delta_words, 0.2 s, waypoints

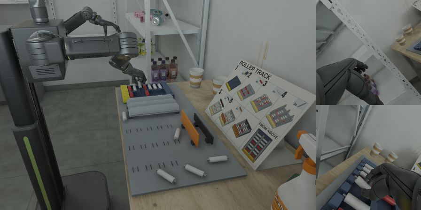R -106 480 1197, 10 98 19, 97 -14 20, 13, tips 14 25 104, 20 52 105, 5 51 105, -9 36 47, -18 35 43. L -301 260 1518, 30 95 9, -91 31 -27, 81, tips 13 10 103, 18 -89 104, 3 -90 105, -11 -90 102, -24 -88 86. Base. Camera 541, 0 46 89, 100 0 0

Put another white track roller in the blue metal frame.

R right 2 down 14 near 2 tipnear 1 close 13t500512496i499495499m500495498r501499500l500500500 L right 0 tipaway 0t500500500 B501499499
